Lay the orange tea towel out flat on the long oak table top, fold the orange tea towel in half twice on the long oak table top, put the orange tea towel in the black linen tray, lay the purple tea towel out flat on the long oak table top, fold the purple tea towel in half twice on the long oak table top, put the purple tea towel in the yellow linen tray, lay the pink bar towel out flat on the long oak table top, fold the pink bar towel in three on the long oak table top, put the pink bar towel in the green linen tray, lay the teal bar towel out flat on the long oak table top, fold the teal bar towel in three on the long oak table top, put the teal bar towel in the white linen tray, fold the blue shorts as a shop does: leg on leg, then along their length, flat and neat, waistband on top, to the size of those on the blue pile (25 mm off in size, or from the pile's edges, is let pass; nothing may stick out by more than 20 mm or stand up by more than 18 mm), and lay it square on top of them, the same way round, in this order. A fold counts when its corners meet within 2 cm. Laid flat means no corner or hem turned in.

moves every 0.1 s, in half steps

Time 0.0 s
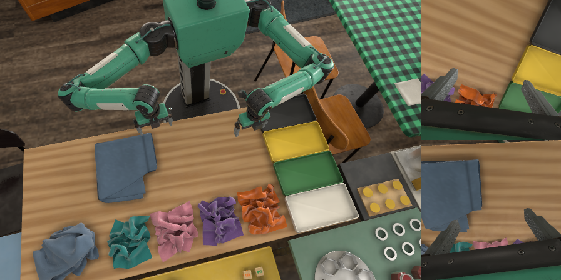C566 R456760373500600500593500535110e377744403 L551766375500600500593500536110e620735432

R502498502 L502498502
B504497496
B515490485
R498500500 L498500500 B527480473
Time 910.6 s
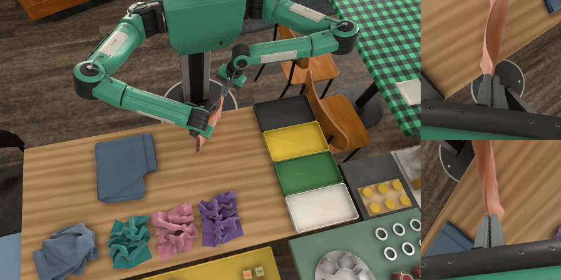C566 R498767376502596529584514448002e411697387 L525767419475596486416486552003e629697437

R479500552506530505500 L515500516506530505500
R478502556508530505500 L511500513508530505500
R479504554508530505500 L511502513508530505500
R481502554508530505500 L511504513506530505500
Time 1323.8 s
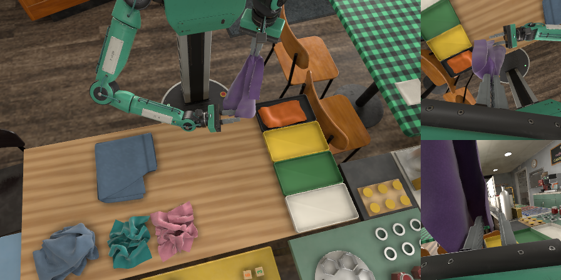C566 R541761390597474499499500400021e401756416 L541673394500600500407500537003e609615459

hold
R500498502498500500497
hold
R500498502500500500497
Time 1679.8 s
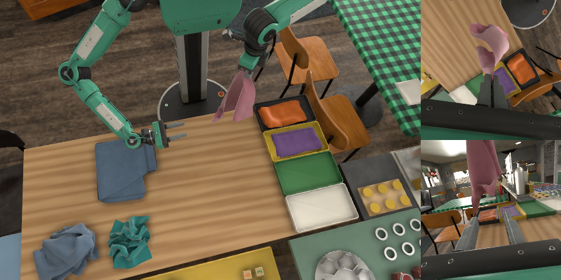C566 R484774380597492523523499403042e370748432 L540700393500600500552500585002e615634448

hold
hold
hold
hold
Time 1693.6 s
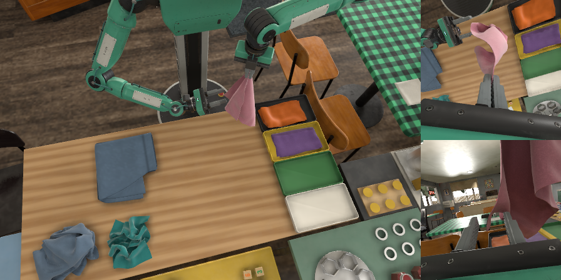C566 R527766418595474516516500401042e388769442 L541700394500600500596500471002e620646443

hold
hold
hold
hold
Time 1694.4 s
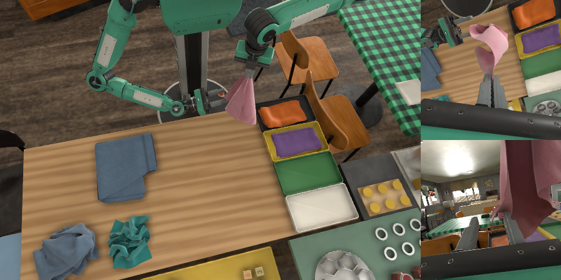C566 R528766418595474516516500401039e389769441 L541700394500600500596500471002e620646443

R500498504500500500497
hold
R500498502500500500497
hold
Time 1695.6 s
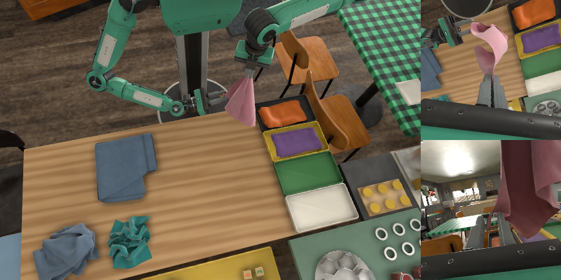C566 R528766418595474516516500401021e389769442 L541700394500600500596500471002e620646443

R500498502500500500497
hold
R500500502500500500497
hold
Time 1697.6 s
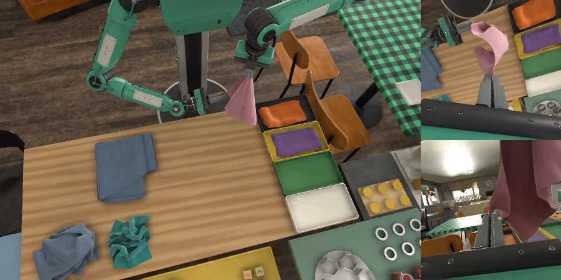C566 R528766418595474516516499401002e389769442 L541700394500600500596500471002e620646443

hold
R500498502500500500504
hold
hold
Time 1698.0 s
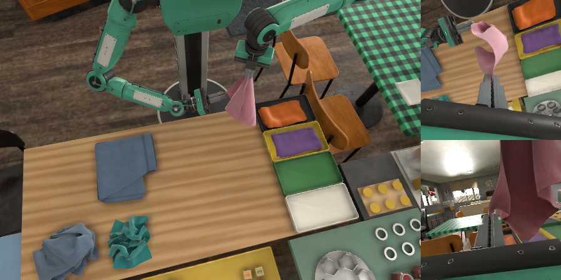C566 R528766418595474516516500401002e389769442 L541700394500600500596500471002e620646443

hold
hold
R486490497499500508500 L499502506502486502500
R473484493496500516500 L501506510502474504500
R467482491496498520500 L501508510501470506500e509498509
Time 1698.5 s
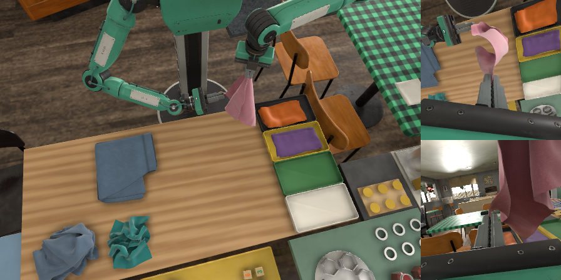C566 R525764417597480516516500401002e384765439 L541701394499600500598501481002e621646443

R467482491496498518500 L501508510501470506500
R467482489496498518500 L503508510501468506500
R469484491496498520500e463432452 L503508510501468506500
R469482491496496520500 L501506510502470504500
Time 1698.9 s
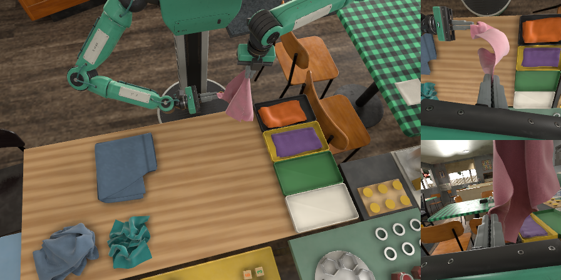C566 R518761414598494518518499402002e375752430 L541703396494600501600506504002e623646446

R467482489496496520500 L501508510502470504500
R467484489496498518500 L503508510501470506500
R467484489496498518500 L503508510501468506500e509498511
R467482491496498520500 L503508510501468506500
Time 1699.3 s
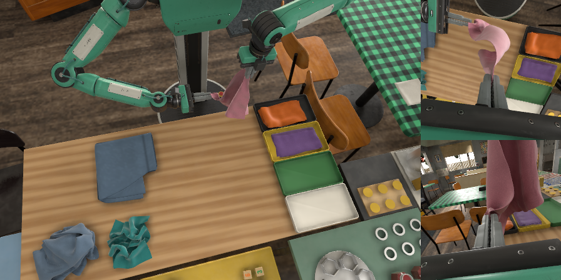C566 R510758411598508519520500402002e368737423 L542705397490600500596509527002e625646448

R467482491494498520500 L501508508502470504500
R467482491494498520500 L503508508502470504500
R467482489496496518500 L503508508501470506500
R467484487496496518500 L503508510499468506500
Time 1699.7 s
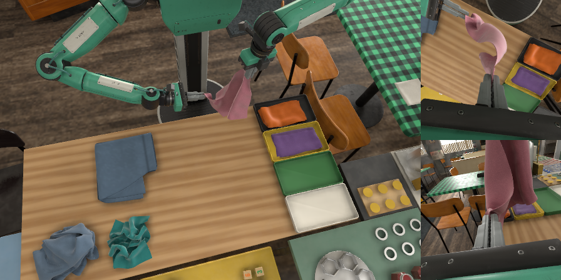C566 R503754409595522520521499402002e363721420 L542707398487599499587512548002e627646450

R467484487496498520500 L503508512499468506500
R465482489496498520500 L503508512501470506500e507496513
R467482489496498520500 L503508510504470504500
R473478489496498522500 L501508510506470505500
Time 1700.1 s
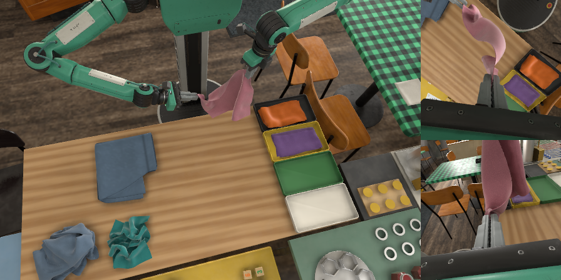C566 R496751405591536521523500403002e359709420 L542709400484599497573514567002e629646453

R481472492496498524500 L499508512507470507500
R483468492498498524500e501448488 L499510512509468507500
R483466490498498524500e499450490 L501508512509470507500
R481464490496498524500 L501508512509470507500
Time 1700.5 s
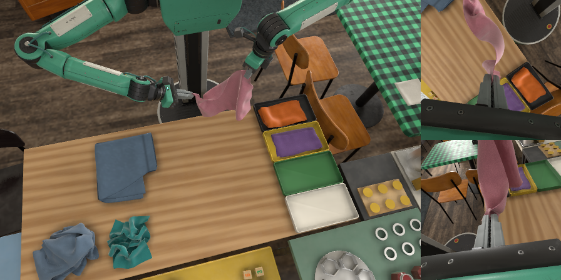C566 R491745403583552521523502403002e358698418 L542711402480598499555512582002e630646454

R481466492496498524500 L499508512509470507500
R483468492498500524500 L497508512509470507500
R483468492498500524500 L497508512509470507500
R483468490496498524500 L499508512509470507500e505500509
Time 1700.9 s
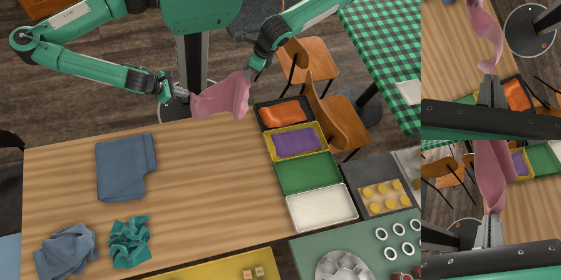C566 R487738401572566520523504403002e359691417 L541713404475597501535508593002e632647455

R483468492496498524500 L499508512507470507500e505498509
R483466492498498524500 L499508512507470507500e507502509
R483464492498498524500 L499508512509470507500e507504507
R483466490498498524500 L497508512509470507500e505504507
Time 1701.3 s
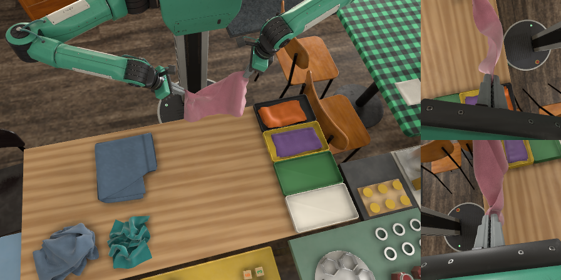C566 R483731398559578519524506403002e361685414 L541715406470595501512503599002e633647458

R481464490496500524500 L497508510509470507500e505502507
R481464490496500524500 L499508510509470507500e507502507
R483464492495498526500 L499508512509470507500
R483466492498498524500 L499508512509470507500
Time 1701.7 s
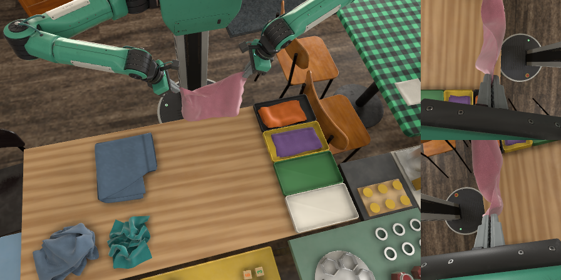C566 R479724396544588517523507403002e365678411 L540718408465594500490496599002e635647460

R485468490498498522500 L499506510509472507500
R490478495499500514500 L499504508506482505500
R498492500499500506500
hold
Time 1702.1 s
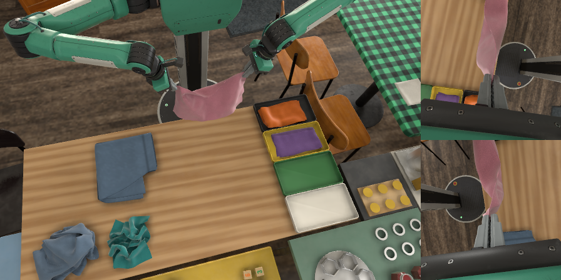C566 R477719394535592516523509403002e368674409 L540719409462592499477491597002e636648461

hold
hold
L502498502
hold
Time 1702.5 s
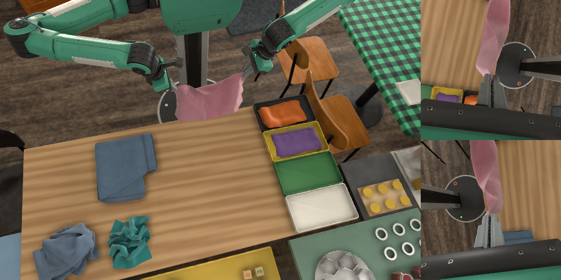C566 R476719394535592516523509403002e368674409 L540719409462593499477491597002e636648461

hold
hold
hold
hold
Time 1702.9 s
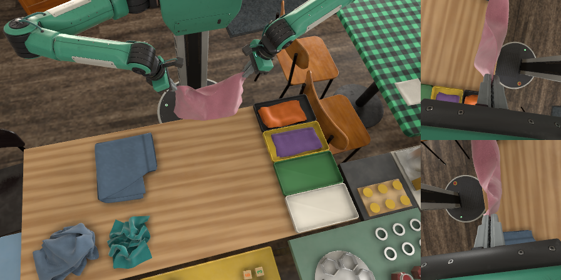C566 R477719394535592516523509403002e368674409 L540719409462593499477491597002e636648461

hold
hold
hold
hold
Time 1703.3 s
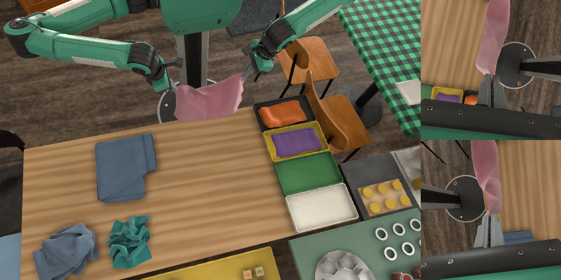C566 R477719394535592516523509403002e368674409 L540719409462593499477491597002e636648461

hold
hold
hold
hold
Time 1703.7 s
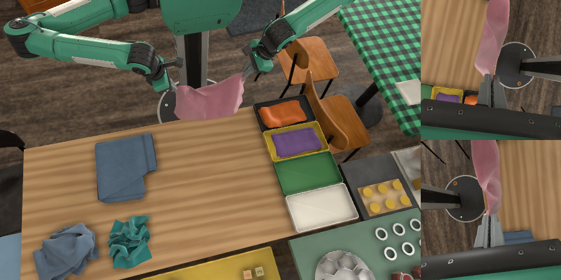C566 R477719394535592516523509403002e368674409 L540719409462593499477491597002e636648461

hold
hold
hold
hold
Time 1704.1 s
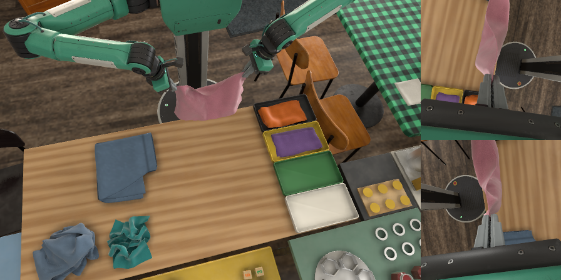C566 R477719394535592516523509403002e368674409 L540719409462593499477491597002e636648461

hold
hold
hold
hold
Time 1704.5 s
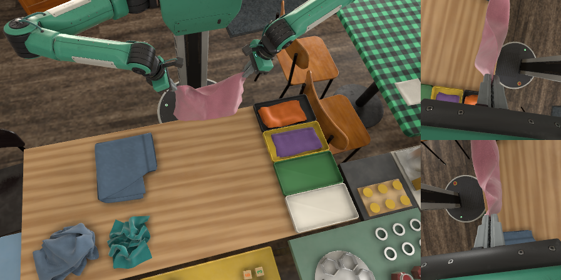C566 R477719394535592516523509403002e368674409 L540719409462593499477491597002e636648461

hold
hold
hold
hold
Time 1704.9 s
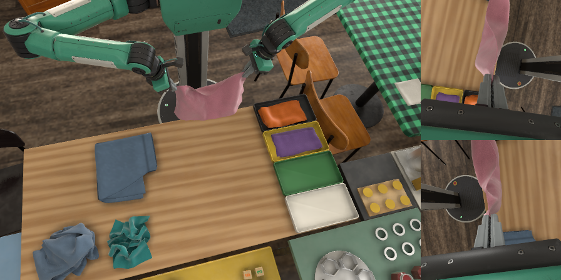C566 R477719394535592516523509403002e368674409 L540719409462593499477491597002e636648461

hold
hold
hold
hold
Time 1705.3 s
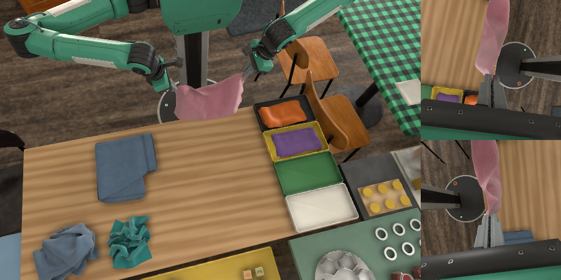C566 R477719394535592516523509403002e368674409 L540719409462593499477491597002e636648461

hold
hold
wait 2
R486508515504500500500 L494508516504500500500
R473518526510500503500 L489518529510500503500
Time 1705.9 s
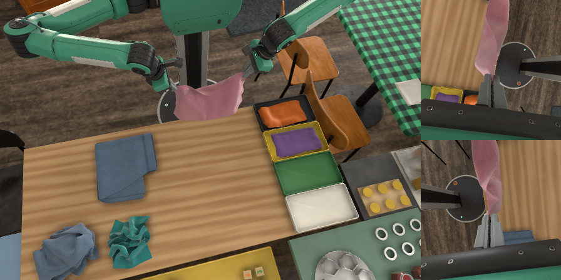C566 R476720395534592517523510403002e367674410 L540719410462592500477490597002e636648461

R467520531512500503500 L487522535512498503500
R471518529512500503500 L489518531510498503500
R482512520 L494512522506500503500
Le496498496
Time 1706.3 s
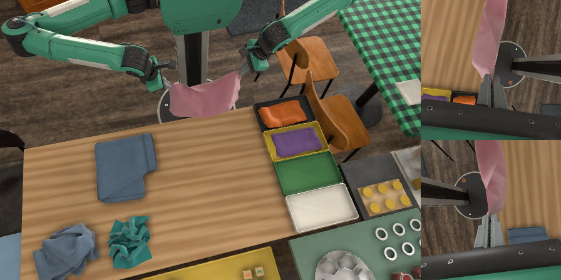C566 R470724400533591524522517404002e363677413 L538724416460591506477483596002e636650460

hold
hold
hold
hold
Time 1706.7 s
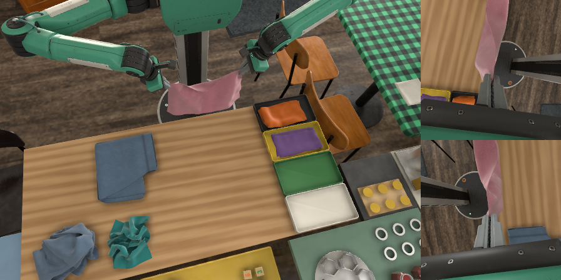C566 R470724400533591524522517404002e363677413 L538724415460591507477483596002e636649460

hold
hold
R500504502e502500498 L500502504e498508498
R500514502e502512498 L500514502e498520498
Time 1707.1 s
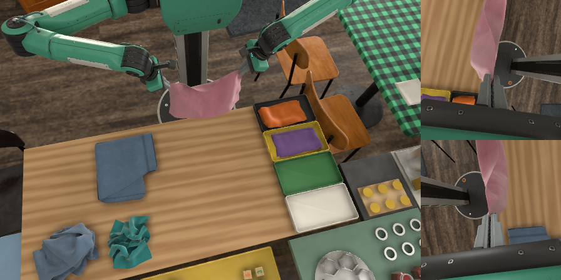C566 R470725400533591524522517404002e362677414 L538724416460591507477483596002e636649460

R500528502e502530498 L500530502e498534498
R500542502e502542496 L502542502e498544496
R502552502e502544496 L502550502e499548492
R502546504e502540496 L500544502e499542494
